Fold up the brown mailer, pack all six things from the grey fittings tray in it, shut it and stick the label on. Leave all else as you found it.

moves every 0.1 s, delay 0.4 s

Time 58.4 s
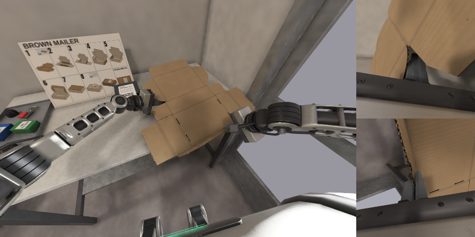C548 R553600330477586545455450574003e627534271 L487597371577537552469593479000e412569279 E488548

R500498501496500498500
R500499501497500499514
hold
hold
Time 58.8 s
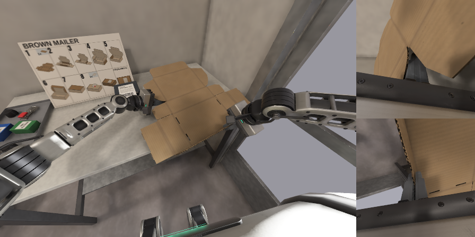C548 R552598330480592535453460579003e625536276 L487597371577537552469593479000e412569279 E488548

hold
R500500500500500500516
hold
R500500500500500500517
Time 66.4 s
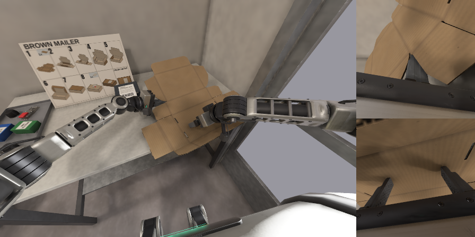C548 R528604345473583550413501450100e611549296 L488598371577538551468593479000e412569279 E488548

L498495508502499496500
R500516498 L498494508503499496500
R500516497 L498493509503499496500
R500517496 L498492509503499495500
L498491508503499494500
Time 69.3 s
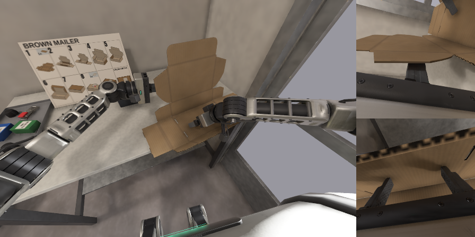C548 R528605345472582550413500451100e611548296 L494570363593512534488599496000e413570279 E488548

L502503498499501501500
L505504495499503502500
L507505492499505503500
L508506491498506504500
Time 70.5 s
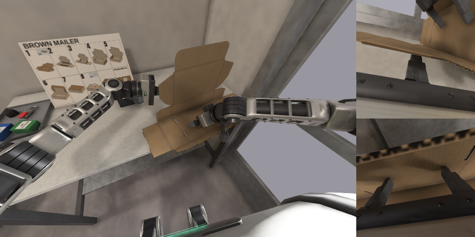C548 R528605345472582550413500451100e611548296 L500574357595522520478597496000e415566283 E488548

L505518501499505507500
L505518501499505507500
L505517501499504507500
L504516501499503507500
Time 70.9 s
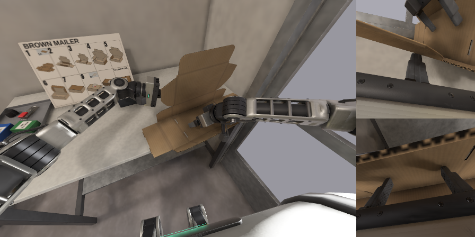C548 R528605345472582550413500451100e611548296 L503579357594530513470595497000e419565286 E488548

L505512501499503507500
L505509499499502507500
L506508498499501508500
L507508497499500508500
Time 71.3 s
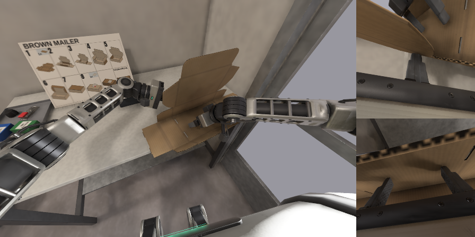C548 R528605345472582550413500451100e611548296 L504586357592540507461592498000e423563289 E488548

L507507497499500508500
L506505497499500508500
L506504498500500506500
L506503499500500504500
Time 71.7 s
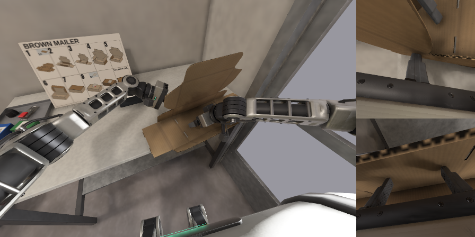C548 R528605345472582550413500451100e611548296 L506590356587549504451587498000e425560291 E488548

Le500494502
hold
hold
hold
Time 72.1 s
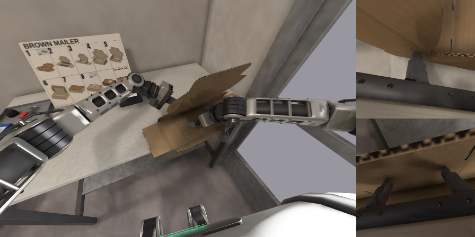C548 R528605345472582550413500451100e611548296 L508591355582558504442582498000e426558292 E488548

L503501499499499501500
L504502498499498502500
L504503498500497503500
L504503497500497503500
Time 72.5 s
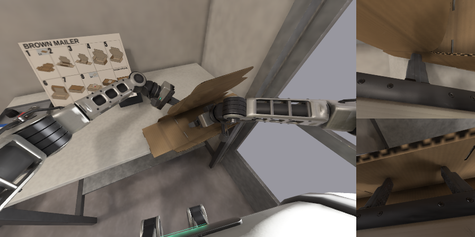C548 R528605345472582550413500451100e611548296 L509591355581559504441581498000e426557292 E488548

L505504497499497503500
L506505496499497503500
L506504497499497503500
L505504497499498503500
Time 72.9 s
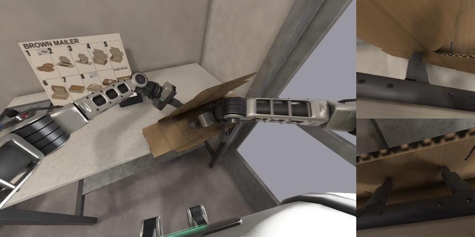C548 R528605345472582550413500451100e611548296 L510592354578562507438578496000e424555293 E488548

L505503498499498503500
L505502498
L505502498500499500500
hold
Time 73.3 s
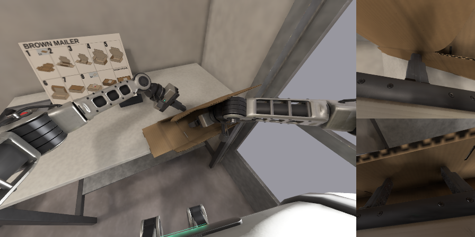C548 R528605345472582550413500451100e611548296 L511594353574567509434575492000e424554293 E488548

hold
hold
hold
hold
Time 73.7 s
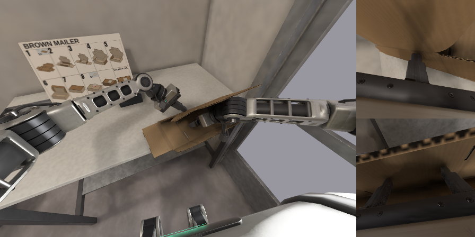C548 R528605345472582550413500451100e611548296 L511594352572568511432573491000e424553293 E488548

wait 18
L502499500499502498500
L500497502499503496500
L497496504500503494500
L495495506500502493500
L492495508501502493500
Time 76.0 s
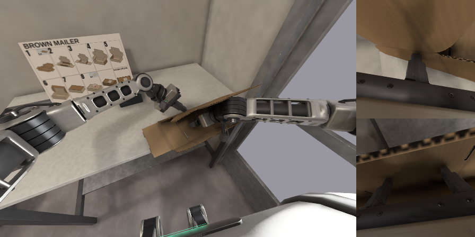C548 R528605345472582550413500451100e611548296 L511594353573568510433573492000e424553293 E488548

L492496508501502494500
L492498507501501495500
L492498507500499495500
L492499507500498495500
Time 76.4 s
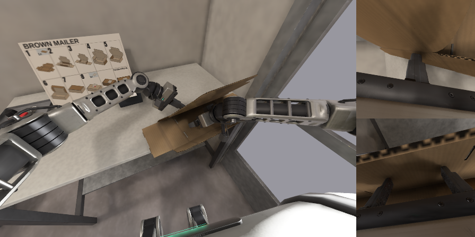C548 R528605345472582550413500451100e611548296 L509591355579561507439579495000e424556292 E488548

L492499507501499495500
L491500508501498496500
L489501508500497496500
L488501508500497496500
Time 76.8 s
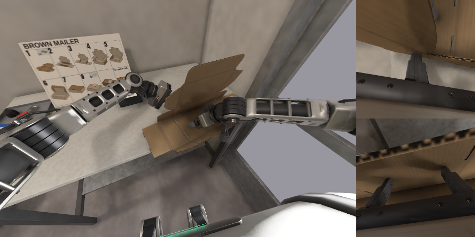C548 R528605345472582550413500451100e611548296 L506590357583555508446584495000e423558291 E488548

L487502509500496496500
L486504509500495496500
L485505509500495496500
L486505508501495497500
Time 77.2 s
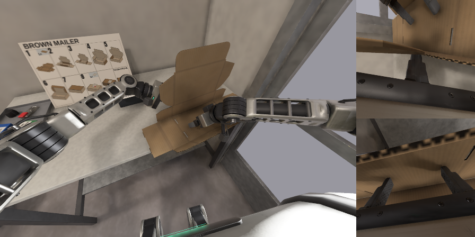C548 R528605345472582550413500451100e611548296 L501590360586549512451587494000e422560290 E488548

L489503506501496498500
L495503503500498499500
L499501502
hold
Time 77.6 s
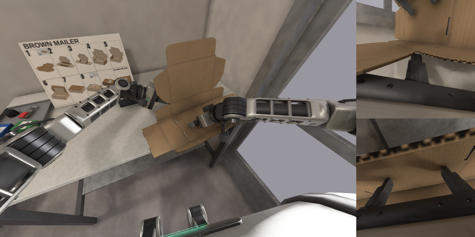C548 R528605345472582550413500451100e611548296 L495592364588544518456590491000e420563287 E488548

hold
hold
hold
L500501502
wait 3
L496502498499500502500
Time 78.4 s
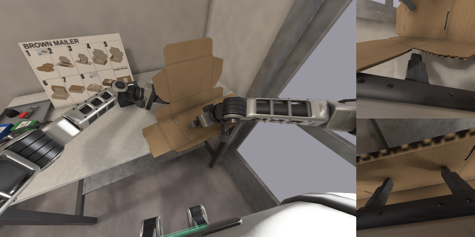C548 R528605345472582550413500451100e611548296 L494592365588544520458590491000e420563287 E488548

L492503495499499503500
L489505493499499504500
L488507492499499505500
L486508491498499506500e484494494
L485507490498499506500
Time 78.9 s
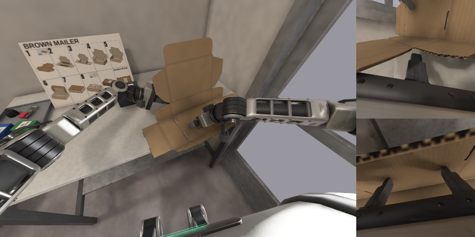C548 R528605345472582550413500451100e611548296 L493592364587545520456589490000e417563286 E488548

L485507491498499505500
L486507491498499505500
L486506491499499505500
L487505492499500505500
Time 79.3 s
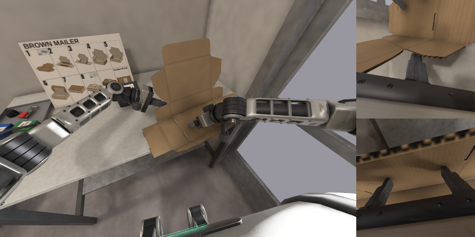C548 R528605345472582550413500451100e611548296 L487595360583552520450585488000e411562283 E488548

L490505494499500504500
L494503496499500503500
hold
L499501500
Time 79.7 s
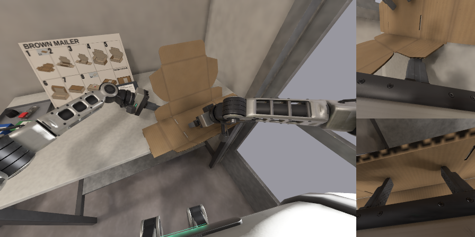C548 R528605345472582550413500451100e611548296 L481597356579558521444581486000e405560280 E488548

hold
hold
L499502502500498500500
L498503504500496499500
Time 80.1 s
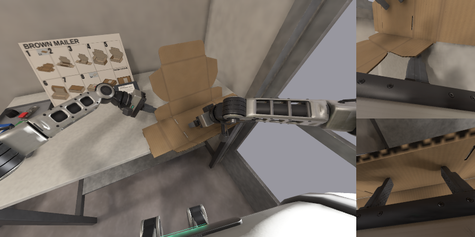C548 R528605345472582550413500451100e611548296 L479598354576561520441579485000e404560279 E488548

L497504505500495498500
L497505505501494498500
L497506505501493498500
L496506506501492498500
L497505506501493498500
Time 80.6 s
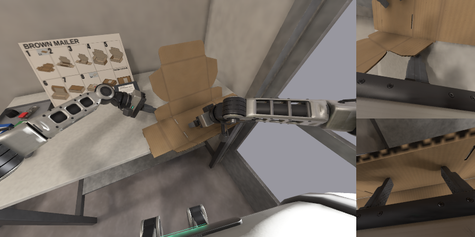C548 R528605345472582550413500451100e611548296 L478599355576561523442580483000e403560278 E488548

L498505505500494498500
L498504504500495498500
L498503503500496499500
hold
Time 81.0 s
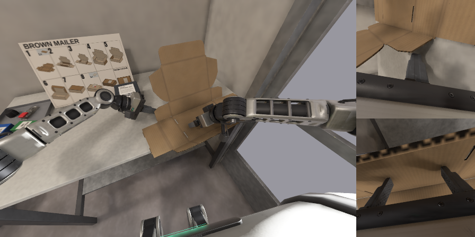C548 R528605345472582550413500451100e611548296 L476601357575558532446582478000e402562276 E488548

L500501501500499500500
hold
hold
hold
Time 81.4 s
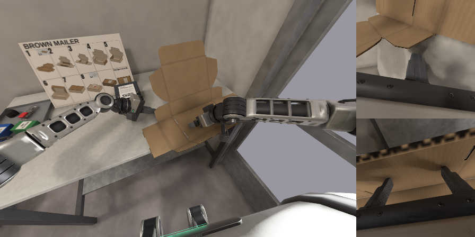C548 R528605345472582550413500451100e611548296 L476602358574556537450583475000e402563275 E488548

hold
L499501501
L499502501
hold
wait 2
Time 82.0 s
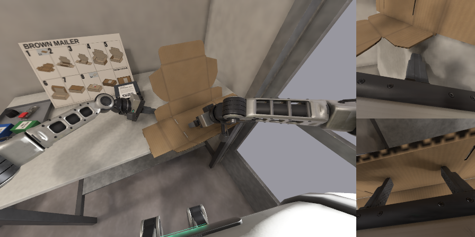C548 R528605345472582550413500451100e611548296 L476602358574556538450583475000e401563275 E488548

R501509496497499498503
R501505495497499498496
R501500495
R501494496
R501487497
R501484498500499500497
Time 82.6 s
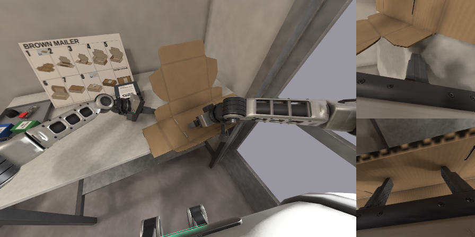C548 R528605345473583549413500451100e611548296 L476603358574556537450583475000e401563275 E488548

R501484498
R501484499
R501486498
R501488497500500500496
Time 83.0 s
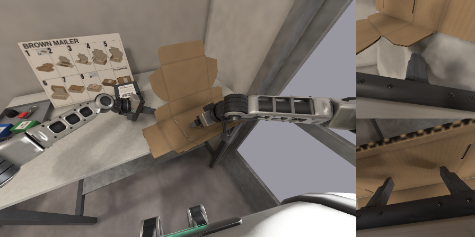C548 R528601343473584547413500450093e612546295 L476602358574556537450583475000e401563274 E488548

R501491497
R501494498500501500500
R502496498
R503497497499502501500
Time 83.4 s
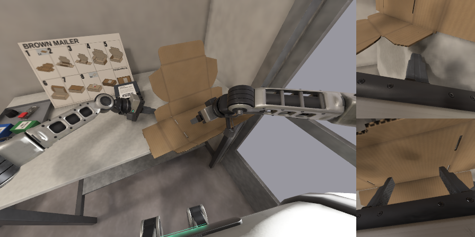C548 R529595342473584547413500450089e613543295 L476602358574556537450583475000e401563274 E488548

R504496497499504501500
R505496497498506502497
R505496497498507502507
R506497496497508503500
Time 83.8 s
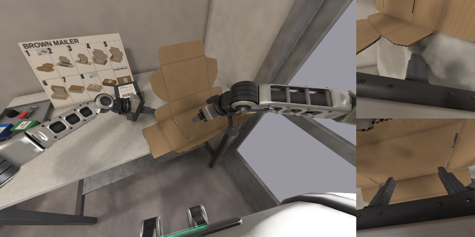C548 R530592341473584547413500451089e614542294 L476603358574556537450583475000e401563274 E488548

R507497496497509503500
R509497496497510503500
R509497496496512504500
R509498496496513505496
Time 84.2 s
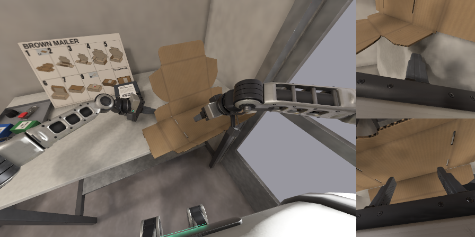C548 R532591339475584547409496459086e615541293 L476603358574556537450583475000e401563274 E488548

R510498496496514505500
R511498496496515505500
R511498496495515505500
R511498496494516506500
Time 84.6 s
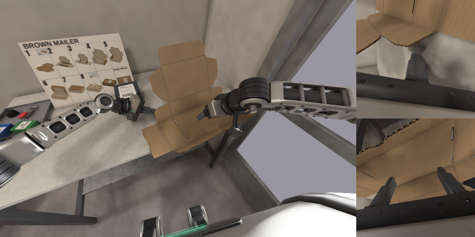C548 R535589338478586547404489475086e617541290 L476603358574556537450583475000e401563274 E488548

R511499496494517506500
R511499496495517506497
R512499496495517506500
R512499496495517506500
